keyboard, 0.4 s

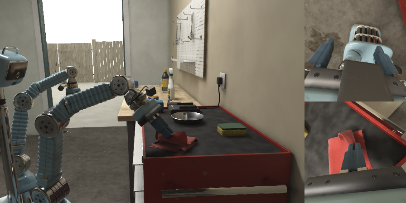R 46 260 746, 67 70 -25, -52 21 -83, 3. L -504 324 1459, 0 100 0, 74 0 -67, 94. Camera 1274, 0 20 98, 100 2 0

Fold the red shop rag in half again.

R> a3 f4 s4 i5 e1 l3 x3
